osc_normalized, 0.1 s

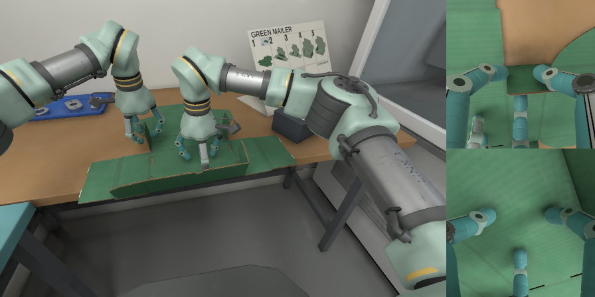R 548 -28 17, 0 0 -100, -56 83 0, 64, tips 0 -40 146, 35 20 146, -35 20 146. L 635 122 59, 13 1 -99, 82 57 11, 34, tips 0 25 147, 21 -13 147, -21 -12 147. Base. Camera 109 -14 401, 77 -13 -62, -17 -99 0

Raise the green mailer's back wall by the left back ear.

[0.000, 0.000, 0.000, 0.000, 0.000, 0.000, 0.10, 0.000, 0.000, 0.000, 0.000, 0.000, 0.000, 0.000, 0.000, 0.000, 0.004, -0.008, -0.003, 0.000, 0.000, 0.000, 0.69, 0.000, 0.000, 0.000, 0.000, 0.000, 0.000, 0.000, 0.000, 0.000, 0.000, 0.000, 0.000]
